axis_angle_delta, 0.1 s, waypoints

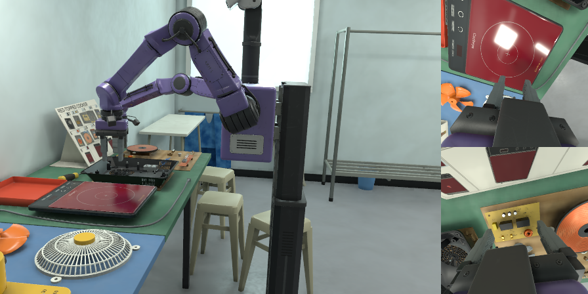R 662 -381 65, 0 0 -100, -2 -100 0, 94. L 475 211 179, 0 0 -100, -99 -16 0, 40. Base. Camera 10 1438 510, 9 -97 -22, -99 -10 4

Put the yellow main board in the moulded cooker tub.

right position: 0.0 0.0 -0.3; rotation: 0.32 0.52 0.80 0.6
left position: 0.0 0.0 0.0
base: 0.0 0.0 0.0
